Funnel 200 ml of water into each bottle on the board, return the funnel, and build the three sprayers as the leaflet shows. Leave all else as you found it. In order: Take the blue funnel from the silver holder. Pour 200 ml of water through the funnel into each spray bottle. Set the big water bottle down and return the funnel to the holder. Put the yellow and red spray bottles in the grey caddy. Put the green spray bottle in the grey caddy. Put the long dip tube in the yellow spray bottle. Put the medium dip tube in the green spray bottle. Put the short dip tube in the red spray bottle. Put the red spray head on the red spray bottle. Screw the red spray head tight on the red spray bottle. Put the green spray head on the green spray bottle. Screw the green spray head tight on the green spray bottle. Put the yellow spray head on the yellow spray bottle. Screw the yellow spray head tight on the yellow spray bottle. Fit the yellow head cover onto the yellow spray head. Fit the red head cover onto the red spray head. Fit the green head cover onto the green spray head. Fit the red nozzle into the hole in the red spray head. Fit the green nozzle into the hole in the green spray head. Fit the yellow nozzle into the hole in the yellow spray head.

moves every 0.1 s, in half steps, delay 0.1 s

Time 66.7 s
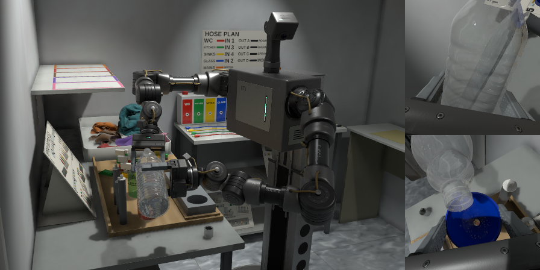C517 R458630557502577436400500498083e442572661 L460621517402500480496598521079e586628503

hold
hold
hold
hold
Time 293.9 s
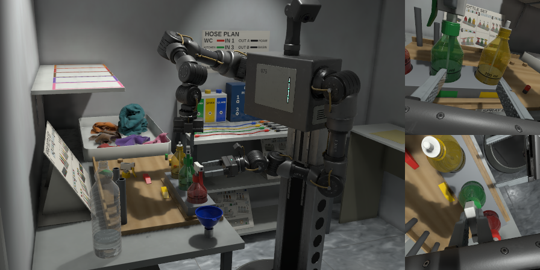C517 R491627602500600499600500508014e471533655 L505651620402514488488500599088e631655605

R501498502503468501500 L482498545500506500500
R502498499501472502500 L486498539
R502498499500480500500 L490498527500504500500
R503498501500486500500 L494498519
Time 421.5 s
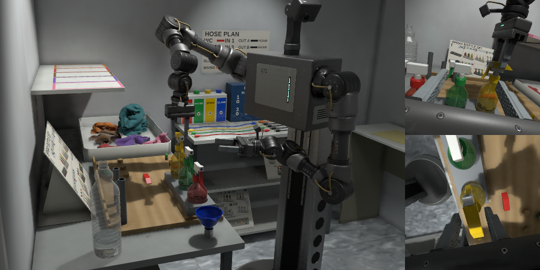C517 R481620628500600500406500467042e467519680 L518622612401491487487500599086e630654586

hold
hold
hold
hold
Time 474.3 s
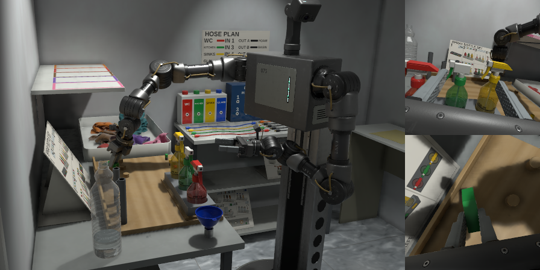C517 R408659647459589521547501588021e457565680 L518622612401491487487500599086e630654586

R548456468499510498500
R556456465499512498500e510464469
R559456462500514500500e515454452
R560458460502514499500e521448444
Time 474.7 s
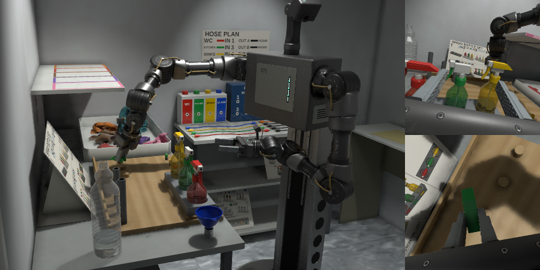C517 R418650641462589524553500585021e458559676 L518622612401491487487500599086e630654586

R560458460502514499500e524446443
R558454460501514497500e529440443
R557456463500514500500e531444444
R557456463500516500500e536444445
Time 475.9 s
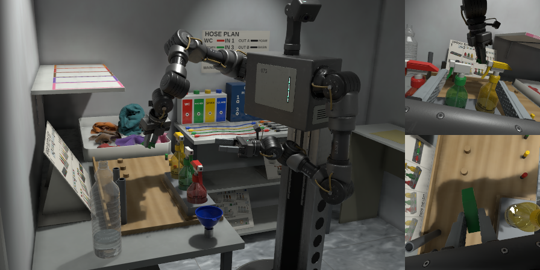C517 R453625615472589536579500561021e480532643 L518622612401491487487500599086e630654586

R558472448500526500500e559494445
R557472450500524500500e562496446
R555476453499524498500e562500448
R554480460500522500500e554504460
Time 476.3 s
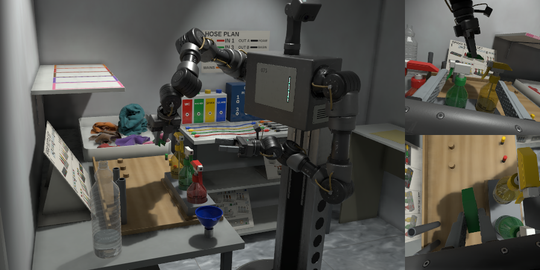C517 R466619604480589541590500544021e496530629 L518622612401491487487500599086e630655586

R553484469500518500500e546500467
R550492480500512500500e534494477
R547498488499510498500e525494487
R544504497e509494497
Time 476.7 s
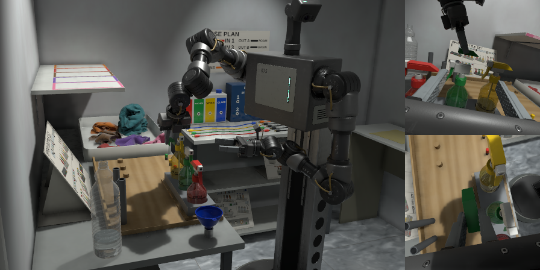C517 R476617599484589543594500534021e503529625 L518622612401491487487500599086e630655586

R540508505e499494503
R531508508500500500500e493494505
R524508508
R515506505
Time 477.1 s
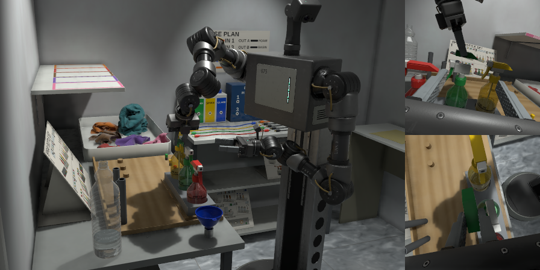C517 R483618599485589543594500534021e503528625 L518622612401491487487500599086e630655586

R510504503
R505502502
hold
hold
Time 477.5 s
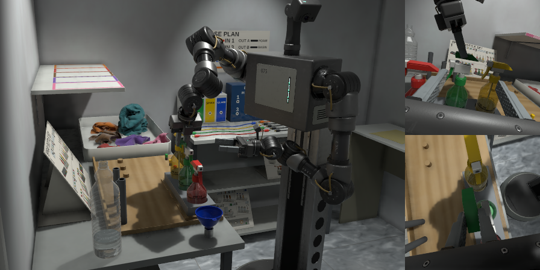C517 R484619600485589543594500534021e502528626 L518622612401491487487500599086e630655586

hold
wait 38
R504500501
R510500503
R512500504
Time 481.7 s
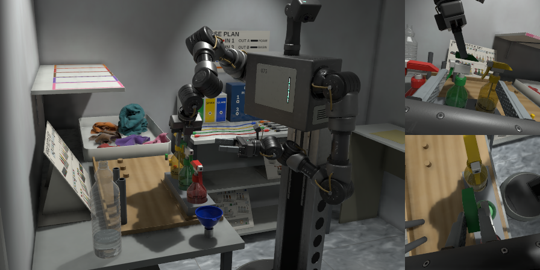C517 R485619600485589543594500534021e502528626 L518622612401491487487500599086e630655586

R512498504e504488501
R512500504e506488500
R512500504e504490501
R510500505e503494501
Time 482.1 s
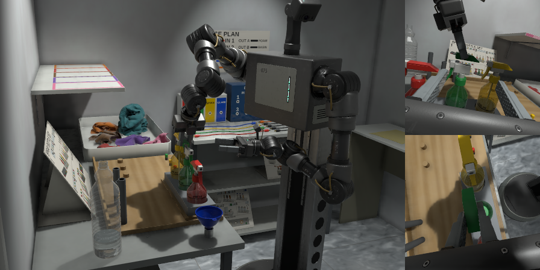C517 R487619601485589543594500534021e503526626 L518622612401491487487500599086e630654586

R510500505e503492501
R510502505
R510502505
R508504504
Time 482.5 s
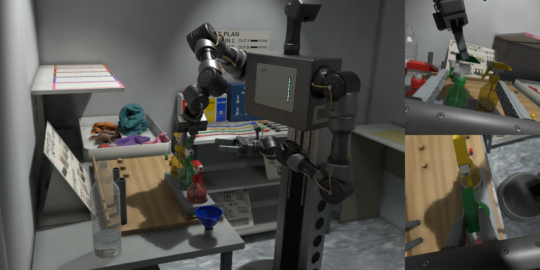C517 R489619602485589543594500534021e503525627 L518622612401491487487500599086e630654586

R504506501
R502508499
R500508500
R501506502
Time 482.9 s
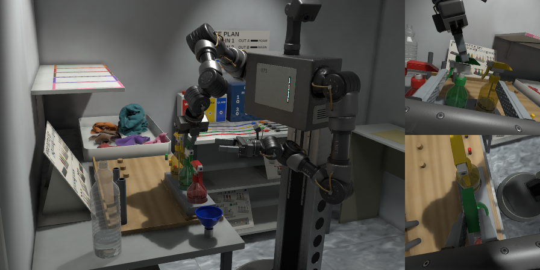C517 R490621602485589543594500533021e503525626 L518622612401491487487500599086e630654586

R501506502
R502508499
R502508499
R502506499
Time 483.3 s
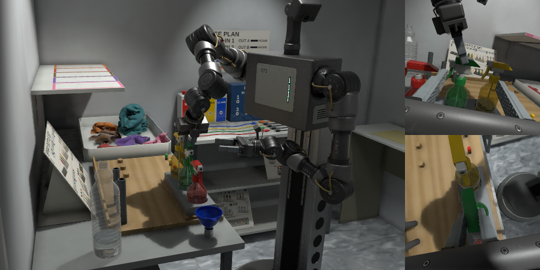C517 R490622602485589543594500533021e502526626 L518622612401491487487500599086e630654586

R500506500
R500508500
R500508500
R500508500
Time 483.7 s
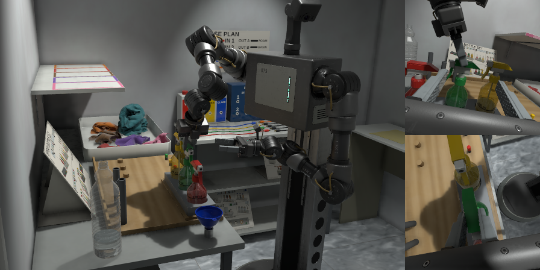C517 R491624602485589543594500534021e502527626 L518622612401491487487500599086e630654586

R498508501
R500508500
R500506500
R500506500
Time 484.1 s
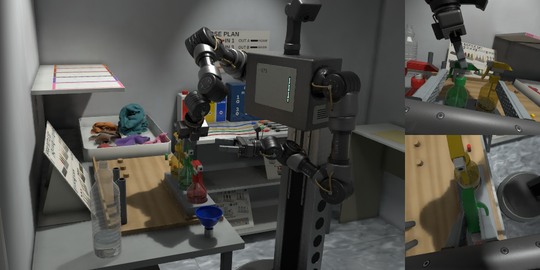C517 R490625602485589543594500533021e502529626 L518622612401491487487500599086e630654586

R500510500
R500512500
R500500500500500500500
hold
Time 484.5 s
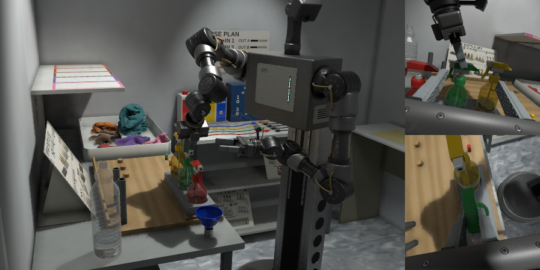C517 R491625602485589543594500533021e502529625 L518622612401491487487500599086e630654586

hold
hold
hold
hold
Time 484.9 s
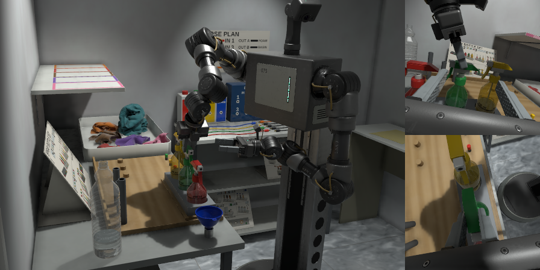C517 R491625602485589543594500533021e502529625 L518622612401491487487500599086e630654586

hold
hold
hold
hold
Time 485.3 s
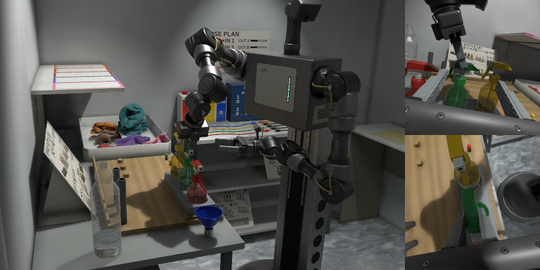C517 R490625602485589543594500533021e502529625 L518622612401491487487500599086e630654586

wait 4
R500504500
R498506501
R498510501
R498512501
hold
R498512501499500498500
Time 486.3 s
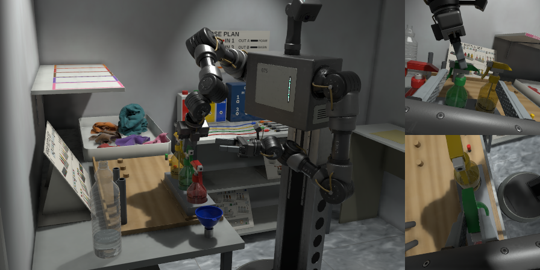C517 R491625602484589543594500533021e502529625 L519622612401491487487500599086e630654586

hold
hold
hold
R500508500
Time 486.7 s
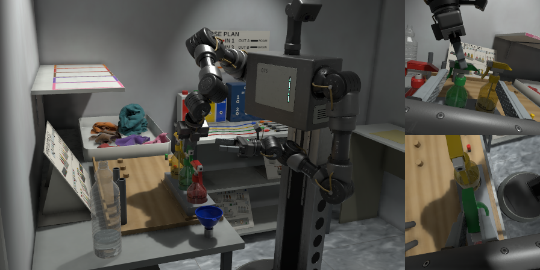C517 R491625602485589543594500533021e502529625 L518622612401491487487500599086e630654586

R500504500
R497502499
R497498499
R500494500
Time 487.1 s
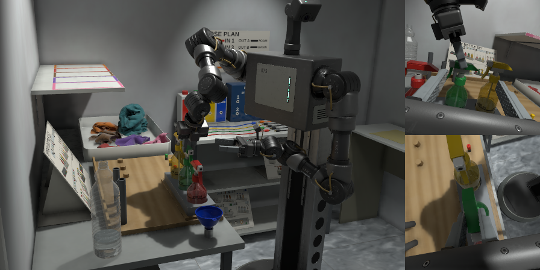C517 R490625602485589543594500533021e502529625 L518622612401491487487500599086e630654586

R500490500
hold
hold
hold
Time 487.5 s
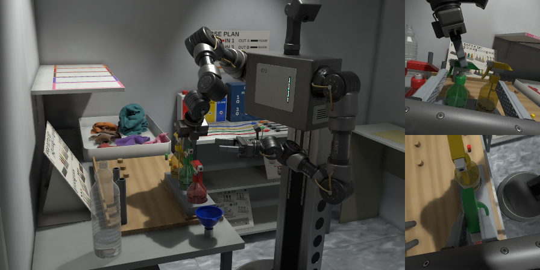C517 R490624602485589543594500533021e501528626 L518622612401491487487500599086e630654586

hold
hold
hold
hold
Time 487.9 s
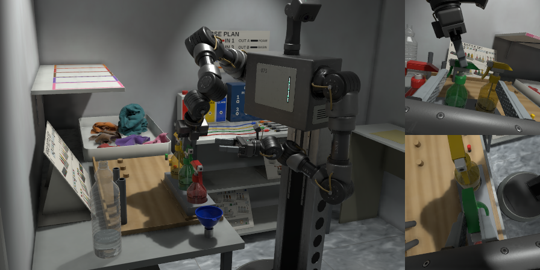C517 R490624602485589543594500533021e501528626 L518622612401491487487500599086e630654586

hold
hold
hold
hold
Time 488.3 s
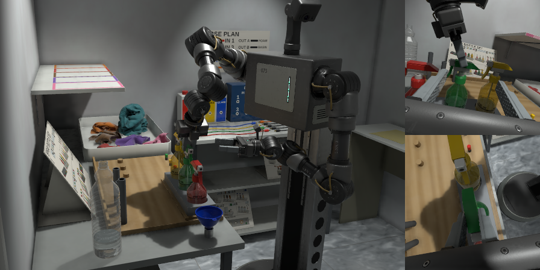C517 R490624602485589543594500533021e501528626 L518622612401491487487500599086e630654586

hold
hold
hold
hold
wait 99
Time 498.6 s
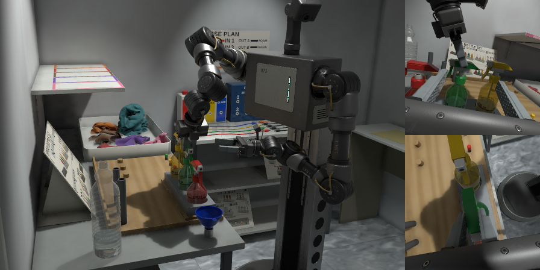C517 R490624602485589543594500533021e501528626 L518622612401491487487500599086e630654586

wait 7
R500500500
R500504500
R500506500
R500504500500500500521
hold
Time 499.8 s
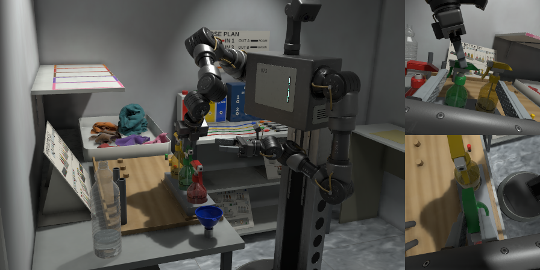C517 R490625602485589543594500533021e501529626 L518622612401491487487500599086e630654586

R503500501
hold
hold
hold
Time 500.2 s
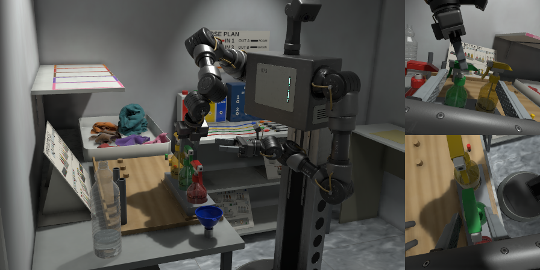C517 R490625602485589543594500533042e501529626 L518622612401491487487500599086e630654586

hold
hold
R500500500
hold
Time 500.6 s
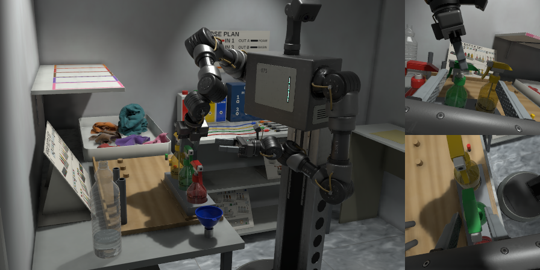C517 R490625602485589543594500533042e501529626 L518622612401491487487500599086e630654586

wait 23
R500498500
R501494497
R502486495
R504480492
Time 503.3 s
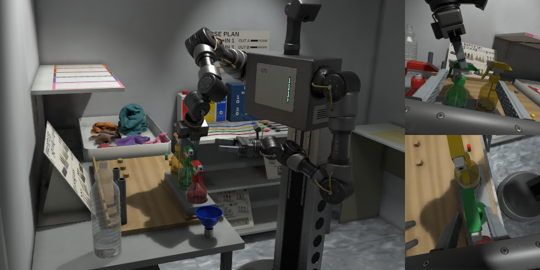C517 R490624602485589543594500533042e502529626 L518622612401491487487500599086e630654586

R503472490500498500500
R502468489499496498500
R504468488497492497500
R504472486494488496500
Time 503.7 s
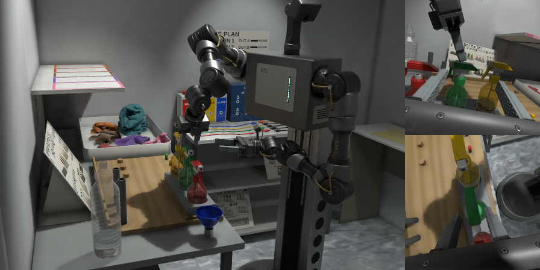C517 R491618599485590542593499536042e504525626 L518622612401491487487500599086e630654586

R502478487490482495500
R500482489489476493500
R501486491486470490500
R503492490483468489500
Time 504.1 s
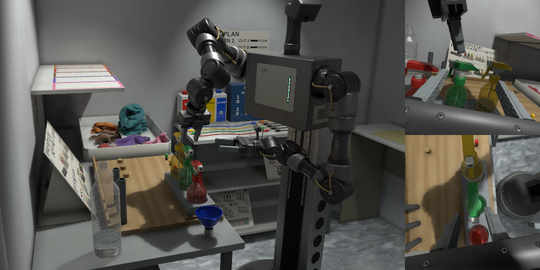C517 R492614597484593534588498548042e503520629 L518622612401491487487500599086e630654586

R503494490483466489500e473472537
R503494490486466490500e478474533
R501494491486466490500e479478531
R501494491488466491500
